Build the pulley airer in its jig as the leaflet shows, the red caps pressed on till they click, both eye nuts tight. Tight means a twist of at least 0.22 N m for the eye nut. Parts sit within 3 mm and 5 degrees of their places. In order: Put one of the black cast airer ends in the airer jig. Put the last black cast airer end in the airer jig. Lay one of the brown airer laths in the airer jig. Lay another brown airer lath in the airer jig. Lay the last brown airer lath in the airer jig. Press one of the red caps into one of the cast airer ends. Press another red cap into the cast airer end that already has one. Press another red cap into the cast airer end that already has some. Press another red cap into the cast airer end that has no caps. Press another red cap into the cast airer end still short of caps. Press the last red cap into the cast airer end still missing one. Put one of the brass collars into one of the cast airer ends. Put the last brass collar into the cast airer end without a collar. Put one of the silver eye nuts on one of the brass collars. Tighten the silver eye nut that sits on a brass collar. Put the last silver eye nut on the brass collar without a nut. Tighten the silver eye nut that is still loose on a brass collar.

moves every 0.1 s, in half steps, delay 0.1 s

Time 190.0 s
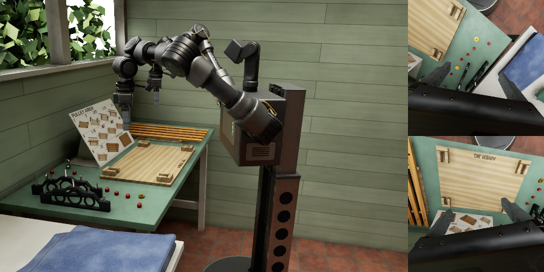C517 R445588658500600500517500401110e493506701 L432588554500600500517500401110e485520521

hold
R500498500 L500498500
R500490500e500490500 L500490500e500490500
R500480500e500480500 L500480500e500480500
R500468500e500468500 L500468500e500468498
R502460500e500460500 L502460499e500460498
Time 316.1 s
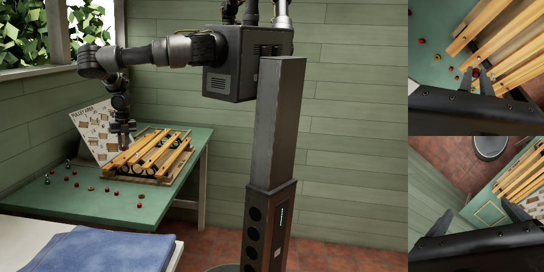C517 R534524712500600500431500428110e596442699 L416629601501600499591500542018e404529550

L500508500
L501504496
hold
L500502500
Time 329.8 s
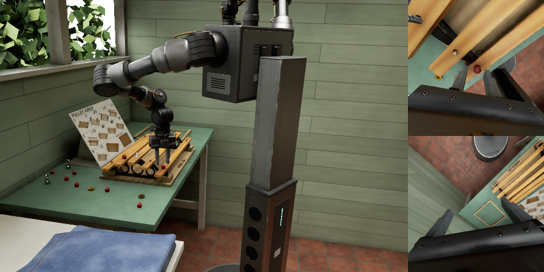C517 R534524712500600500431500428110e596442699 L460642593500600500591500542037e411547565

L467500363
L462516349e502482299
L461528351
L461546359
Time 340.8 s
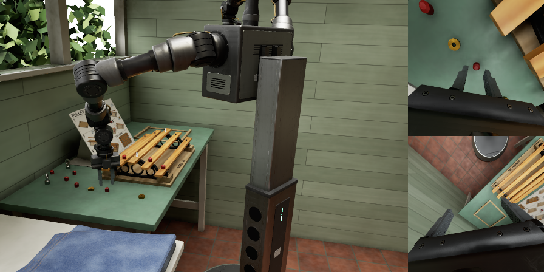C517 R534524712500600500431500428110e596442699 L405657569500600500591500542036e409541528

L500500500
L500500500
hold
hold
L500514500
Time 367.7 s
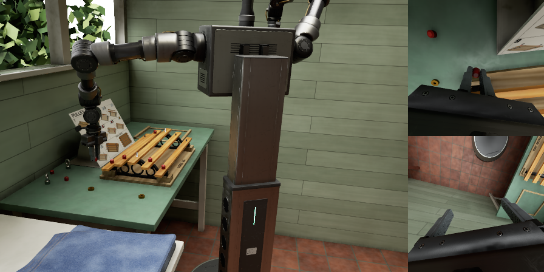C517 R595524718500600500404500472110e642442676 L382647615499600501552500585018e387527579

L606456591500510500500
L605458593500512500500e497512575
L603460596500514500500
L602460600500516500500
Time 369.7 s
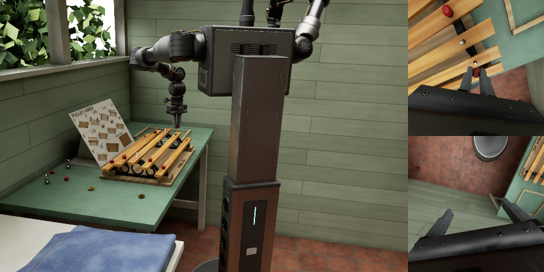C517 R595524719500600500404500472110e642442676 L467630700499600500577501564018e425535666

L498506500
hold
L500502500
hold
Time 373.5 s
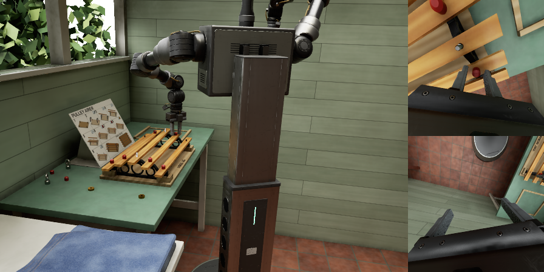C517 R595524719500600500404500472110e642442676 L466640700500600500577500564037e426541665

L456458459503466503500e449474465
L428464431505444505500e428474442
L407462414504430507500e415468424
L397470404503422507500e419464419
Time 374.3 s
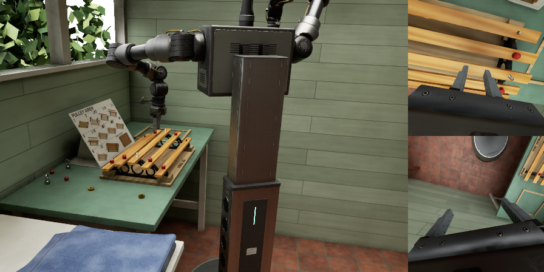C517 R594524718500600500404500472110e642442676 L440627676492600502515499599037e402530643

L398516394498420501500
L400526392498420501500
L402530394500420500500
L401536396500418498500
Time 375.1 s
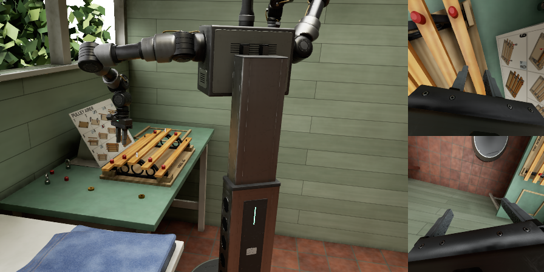C517 R595524718500600500404500472110e642442676 L402636636496600494420500560037e387529596

L396538412509420498500
L394538417511420498500
L393540423512420501500
L389538432514422501500
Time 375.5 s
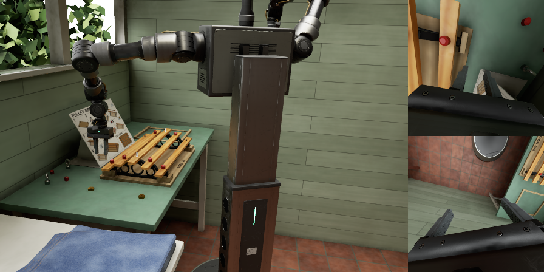C517 R595524718500600500404500472110e642442676 L382644619500600498401501511037e387527582

L384536442518422504500
L377530454520422509500
L372528468523424514500
L365522489526428519500
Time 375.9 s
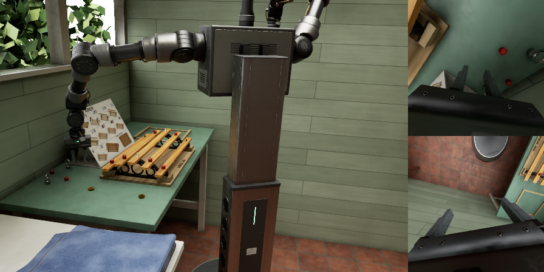C517 R595524718500600500404500472110e642442676 L359652608497600508409500459037e388530579

L363518506527432523500e507556530
L382512519523446524500
L412508524518462521500
L453508516511480513500
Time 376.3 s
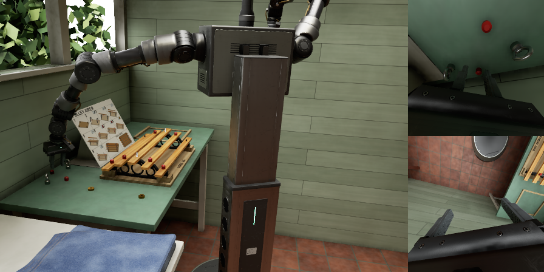C517 R595524718500600500404500472110e642442676 L334655607478596519435500424037e389539583

L481512510504490507500
L500512502
hold
L502504500
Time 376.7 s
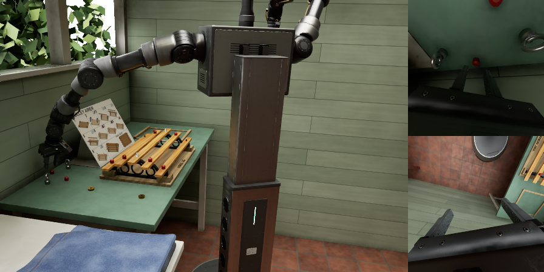C517 R595524718500600500404500472110e642442676 L328657609471594520443500418037e391544586

hold
L500502500
hold
hold
hold
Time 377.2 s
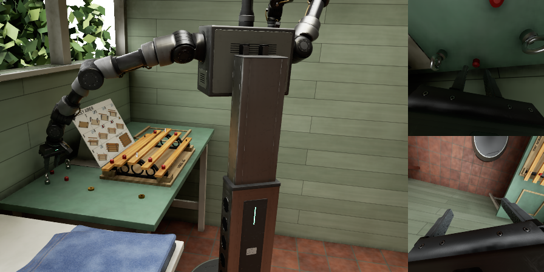C517 R595524718500600500404500472110e642442676 L328657609471593520443500418037e391545586

L502514500
L501528502
L503536503
L501532502
L502520500
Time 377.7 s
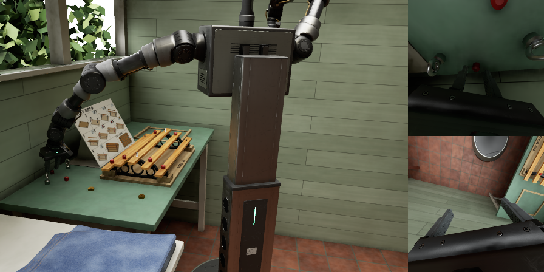C517 R595524718500600500404500472110e642442676 L328662609471594520443500418037e392550588

hold
L498500500
L500500500502500500464
hold
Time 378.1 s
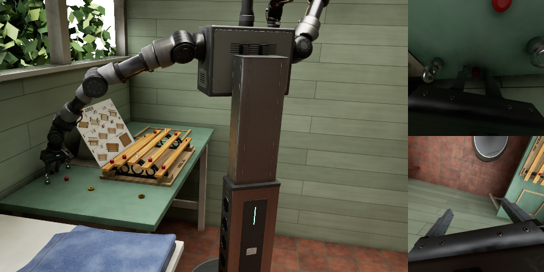C517 R595524718500600500404500472110e642442676 L328664609471594520443500418037e394553589

hold
hold
hold
hold
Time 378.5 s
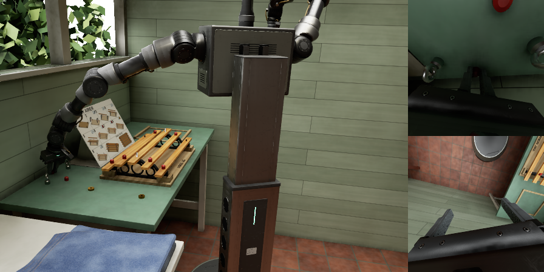C517 R595524718500600500404500472110e642442676 L328664609471593521443501418018e394554589

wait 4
L500500502
hold
hold
hold
L504484501
L516472500
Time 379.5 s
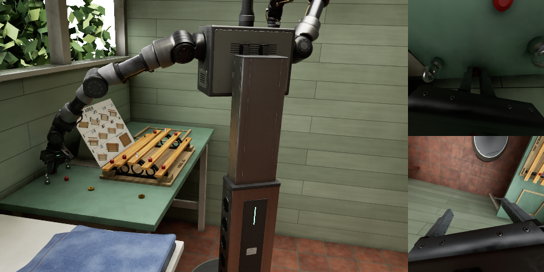C517 R595524718500600500404500472110e642442676 L328664609471593521443501418017e394554589

L549466501500502500500
L589474507
L622474513500504500500
L642474517500506500500
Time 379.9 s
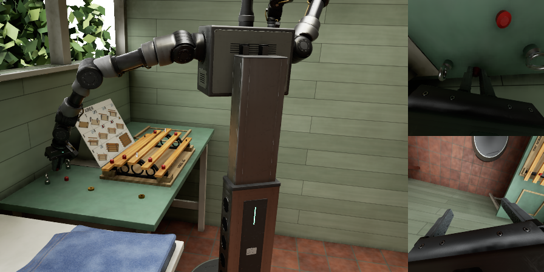C517 R594524719500600500404500472110e642442676 L336659610471593521442500418017e390542583

L648470527500510500500
L643468538500514498500
L636462559500520498500
L624460575500524498500
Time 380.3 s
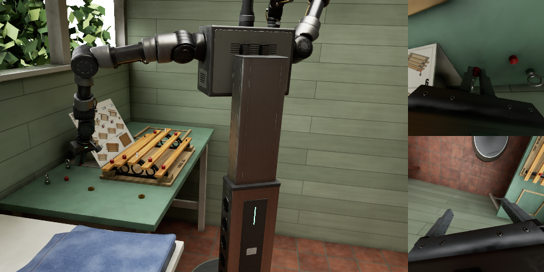C517 R595524718500600500404500472110e642442676 L363654614471593523438500422017e389530575

L610456600500530498500
L594454615498534500500e494502535
L574454631498538500500
L562458638500542500500
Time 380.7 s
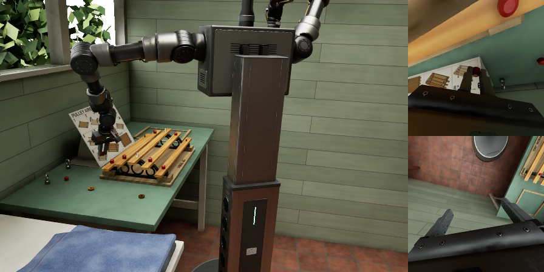C517 R595524718500600500404500472110e642442676 L385645631476593527424500435017e388529576

L554468636500542500500
L556472639500542500500
L557476641500542500500
L559480641498542500500
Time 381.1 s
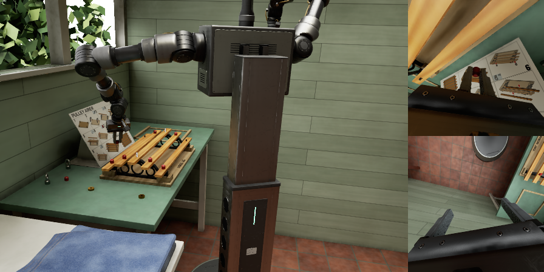C517 R595524718500600500404500472110e642442676 L396638657485593533409500458017e387533590

L565488643500540500500e517526617
L568494639500540500500e524522623
L570498640500540500500
L566500637500540500500
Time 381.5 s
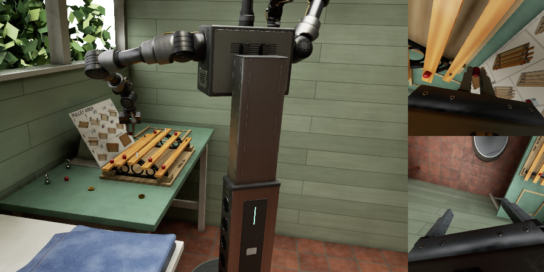C517 R595524719500600500404500472110e642442676 L408636684494593535401500484017e390538611

L561502617500534500500
L549504590500526500500
L529504550500514500500
L512506519
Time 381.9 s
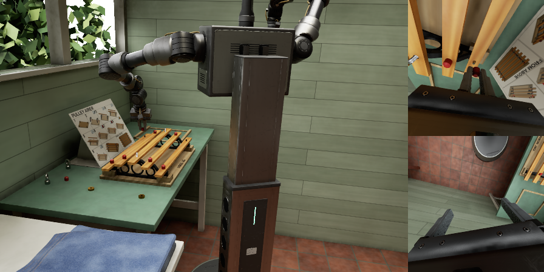C517 R595524719500600500404500472110e642442676 L420636707503594535400500507017e398542631

L502508500
L500508498
L499506498
L500504500
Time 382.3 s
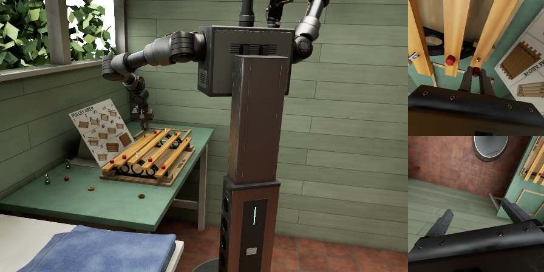C517 R595524718500600500404500472110e642442676 L421638710503593535400500509017e400543634

hold
hold
hold
hold
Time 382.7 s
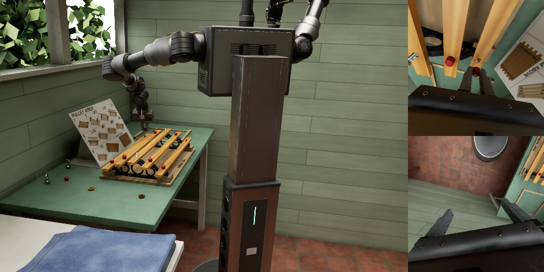C517 R595524719500600500404500472110e642442676 L421638710503594535400500509017e400543634

hold
hold
L500500500
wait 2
L496510499
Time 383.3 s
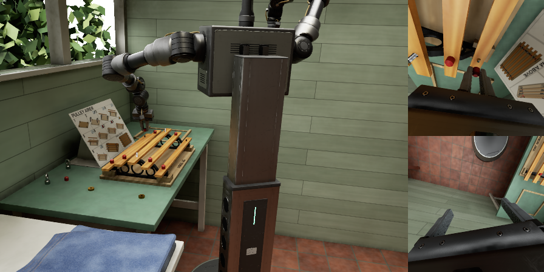C517 R595524719500600500404500472110e642442676 L421638710503593535400500509017e400543634

L495522497
L495530497
L498530500
L498526500
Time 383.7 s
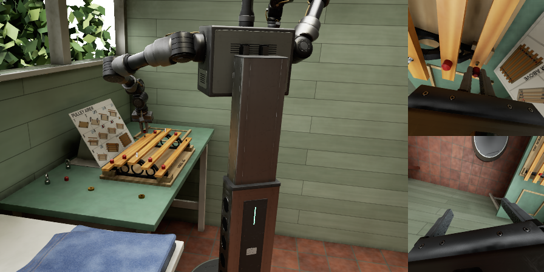C517 R595524718500600500404500472110e642442676 L421642709503594535400500509017e401545634

L500520500
L500510500
hold
hold
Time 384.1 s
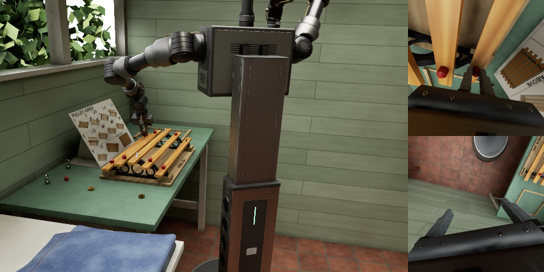C517 R595524719500600500404500472110e642442676 L420646709503593535400500509017e402548634

hold
L500506500
L500512500
L500516500
L500514500
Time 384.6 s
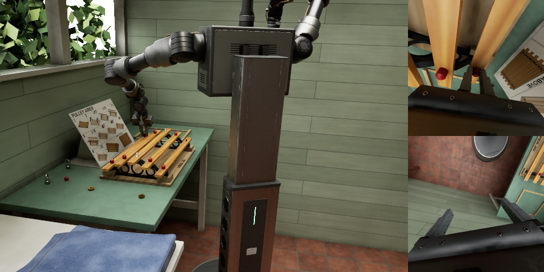C517 R595524718500600500404500472110e642442676 L420647709503594535400500509017e402548635

hold
hold
L499506498e501496504
L499502498e499492504
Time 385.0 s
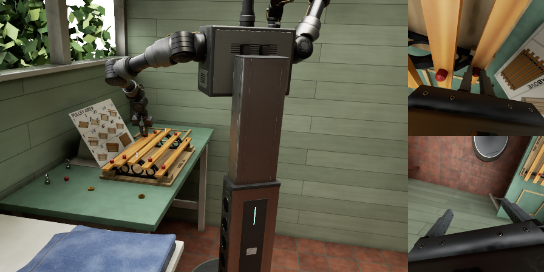C517 R595524718500600500404500472110e642442676 L421647709503593536400500509017e402549634

L499500498
hold
hold
L499500498500500500519
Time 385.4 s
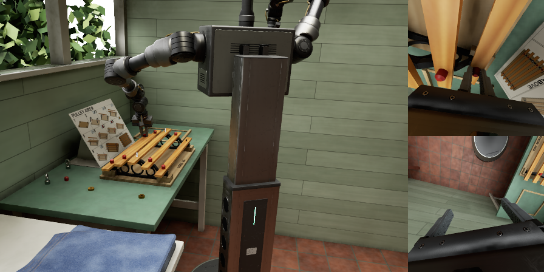C517 R595524719500600500404500472110e642442676 L421647709503593536400500509017e402548635

hold
hold
hold
hold
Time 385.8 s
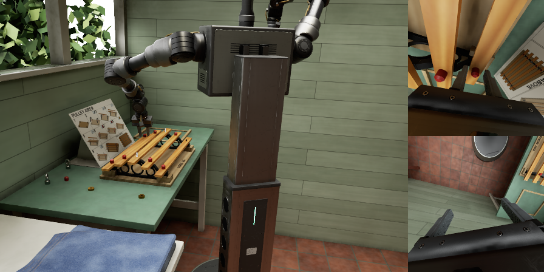C517 R595524718500600500404500472110e642442676 L420647709503593536400500509036e402548635

hold
L502480500
L499462496498500501500
L486456474491502502500
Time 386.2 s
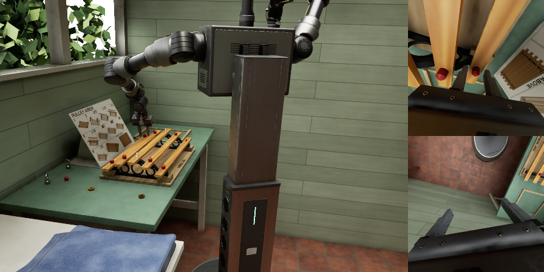C517 R595524719500600500404500472110e642442676 L421645709503593536400500509036e402547634

L468464445481502502500
L449468410475498502500
L440470391475496502500
L442476398479496501500
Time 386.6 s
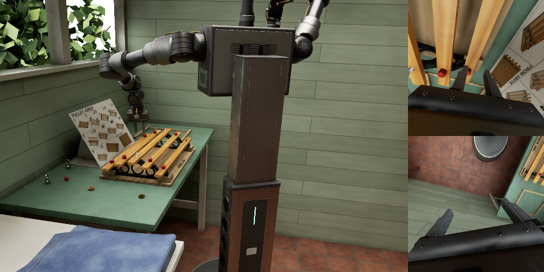C517 R595524719500600500404500472110e642442676 L414638697502597524400500509036e398541630

L453484421485496501500
L475492457492498500500
hold
L500500498
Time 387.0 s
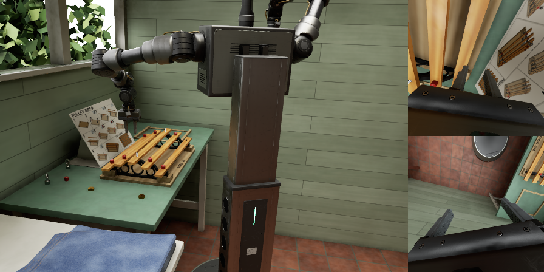C517 R594524718500600500404500472110e642442676 L406635684501599517400500507036e393536621

hold
hold
B499500504
B497500517
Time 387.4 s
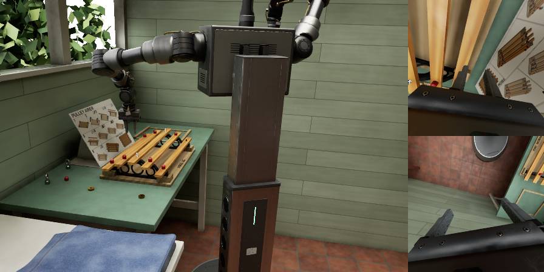C517 R595524719500600500404500472110e642442676 L406635684501599516400500507036e393536621

B495500535
L497500497 B492500552
R495498497 L495500495 B490499563
R493498496 B489499568
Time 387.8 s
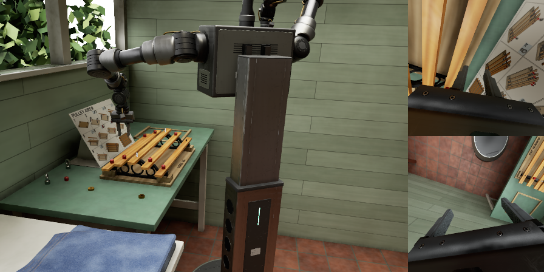C517 R582525721500600500407500462110e636442682 L398635666499599516400499496036e392536606

B490499566
B490499558
B492500544
B495500526
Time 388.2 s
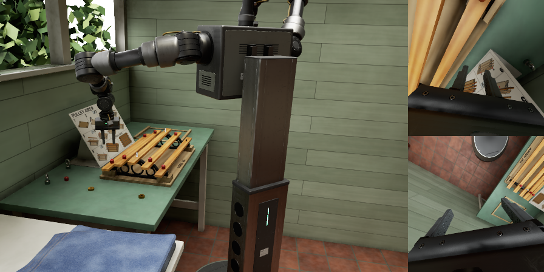C517 R559524720500600500416500446110e619442692 L389635634496599516402500479036e393536573

R505502503 L503498505
R505502503 L501500506
hold
hold
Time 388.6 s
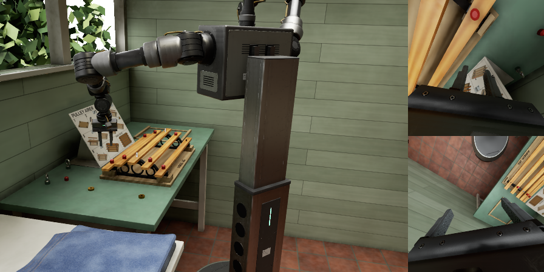C517 R556524720500600500417500444110e615442695 L388635629496599516403500476036e395536564

hold
hold
hold
hold
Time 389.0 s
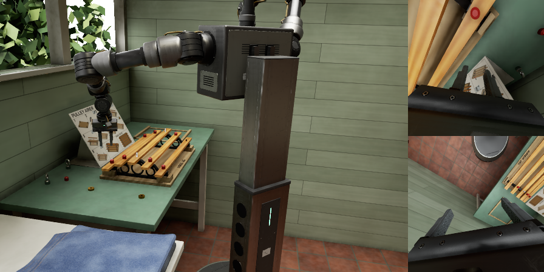C517 R557524720500600500417500444110e615442694 L388635629496599516403500476036e395536565

hold
L480504481498502500500
L459512455494506499500
L433524427490508498500
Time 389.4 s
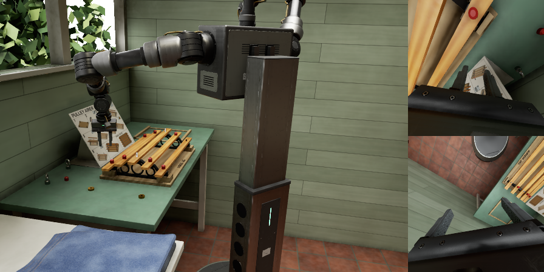C517 R557525720500600500417500444110e615442694 L386635627496599515403500477036e395536565

L418536411488510497500
L408548404488508497500
L407554408488506497500
L409558408488504499500
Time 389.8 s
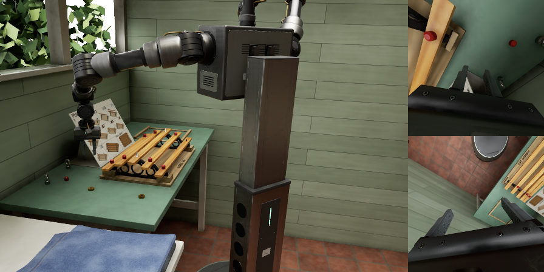C517 R557524720500600500417500444110e615442694 L371643611499600508402500482036e395537561

L410558411490502500500
L423554424492500500500
L442546443494500501500
L466532469
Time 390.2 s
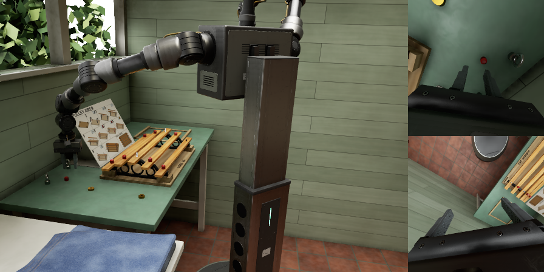C517 R557524720500600500417500444110e615442694 L355653595500600502401501484036e397545568

L487520487
L497512497
L500508500
hold
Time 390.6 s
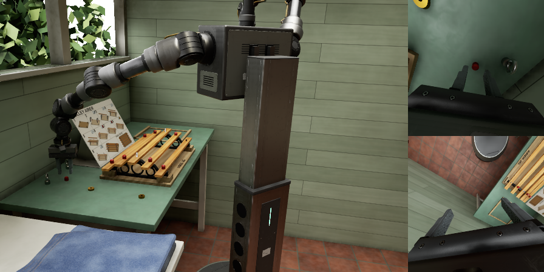C517 R557524720500600500417500444110e615442694 L352657592500600501401500484036e400551574

L500502500
hold
hold
L500500502
hold
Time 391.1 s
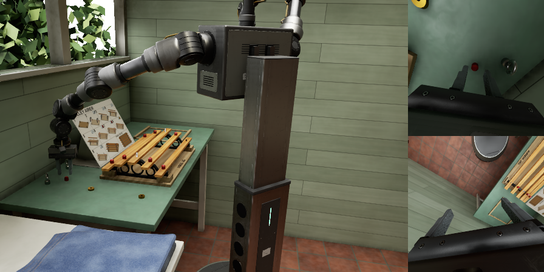C517 R557524720500600500417500444110e615442694 L351658592500600500401500484036e400552575

L500500500
hold
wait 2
L504514501e503506507
L506528499498500500500
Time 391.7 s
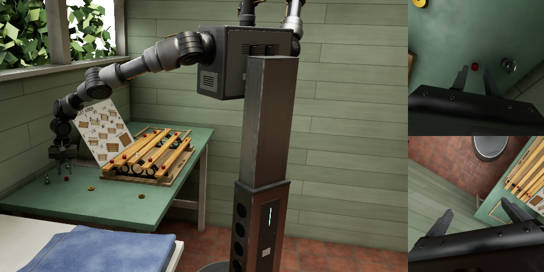C517 R557524720500600500417500444110e615442694 L351658592500600500401500484036e401552575

L506538499
L502536500
L500524500
hold
